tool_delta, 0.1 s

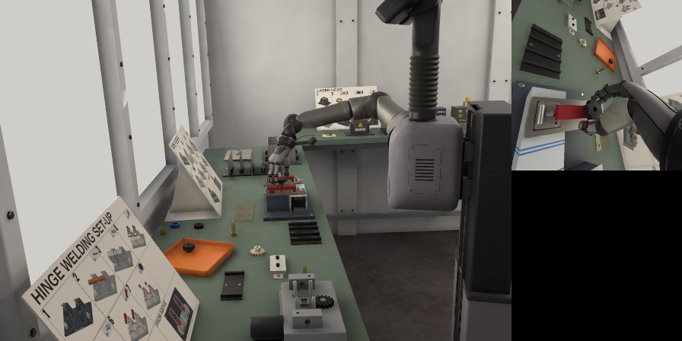R 63 437 1532, 2 100 1, -67 2 -74, 41, tips 13 12 105, 20 66 105, 5 66 105, -9 34 55. Base. Camera 1403, -1 25 97, 100 5 0

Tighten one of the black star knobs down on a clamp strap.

R500503499498499435499t500500500i500500500m500501500r500500500 B500500500
